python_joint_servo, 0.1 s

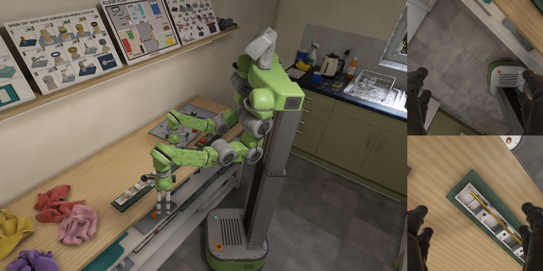R joints -15 -9 46 78 114 155 30, 465 -98 970, 0 0 -100, -14 99 0, 126, tips 18 -74 147, 18 73 147, -18 74 147, -18 -73 147. L joints 29 2 94 21 73 -162 133, 480 422 1146, 0 0 -100, 0 -100 0, 126, tips 18 74 147, 18 -74 147, -18 -74 147, -18 74 147. Torso joints 816. Base. Camera 390 1189 2068, -6 -80 -60, -100 4 5
right.servo_j([-0.255, -0.155, 0.803, 1.370, 1.982, 2.708, 0.529])
right.gripper.move(0.126)
right.move_thumb(0.018, -0.074, 0.147)
right.move_index(0.018, 0.073, 0.147)
right.move_middle(-0.018, 0.074, 0.147)
right.move_ring(-0.018, -0.073, 0.147)
left.servo_j([0.513, 0.040, 1.648, 0.367, 1.267, -2.831, 2.326])
left.gripper.move(0.126)
left.move_thumb(0.018, 0.074, 0.147)
left.move_index(0.018, -0.074, 0.147)
left.move_middle(-0.018, -0.074, 0.147)
left.move_ring(-0.018, 0.074, 0.147)
torso.move(0.816)
base.move(0.000, 0.000, 0.000)

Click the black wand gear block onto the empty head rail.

right.servo_j([-0.228, -0.170, 0.811, 1.376, 1.969, 2.717, 0.537])
right.gripper.move(0.110)
right.move_thumb(0.018, -0.061, 0.147)
right.move_index(0.018, 0.063, 0.147)
right.move_middle(-0.018, 0.063, 0.147)
right.move_ring(-0.018, -0.063, 0.147)
left.servo_j([0.512, 0.039, 1.649, 0.366, 1.267, -2.831, 2.326])
